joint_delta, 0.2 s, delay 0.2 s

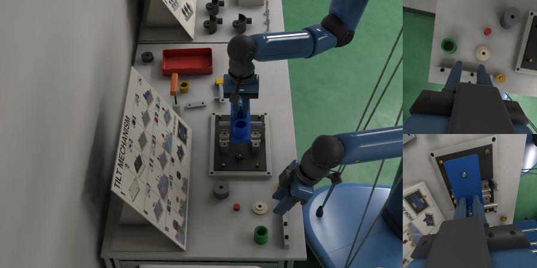R joints -6 10 98 0 -108 122, 491 -171 125, 1 1 -100, -90 44 0, 15. L joints -7 1 98 8 -74 -18, 524 128 81, 39 -18 -90, -42 -91 0, 35. Torso joints 821. Base. Camera 999 860 1286, -24 -63 -74, -92 39 -4

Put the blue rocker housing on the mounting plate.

R500490446501566500492 L500499501500500500500 B500500500
